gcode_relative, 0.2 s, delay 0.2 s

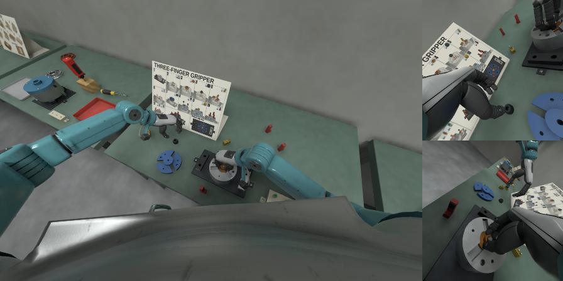R 317 -76 72, -2 0 -100, 65 76 -1, 15, tips 15 31 125, 24 61 126, 6 63 126. L 491 147 101, -1 0 -100, -53 85 0, 40, tips 15 -19 124, 24 -74 125, 6 -75 125. Base. Camera 96 -5 651, 53 -4 -85, -8 -100 0

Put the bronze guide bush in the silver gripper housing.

T1 G91 G1 X0.5 Y-3.8 Z15.3 A0.0 B0.0 C0.0 S23.8
T1 M100 (thumb) 0.1 -7.0 -0.2
T1 M100 (index) 0.1 7.0 0.1
T1 M100 (middle) 0.0 7.3 -0.2
T2 G91 G1 X6.9 Y0.1 Z-14.7 A0.4 B-0.3 C0.5 S40.2
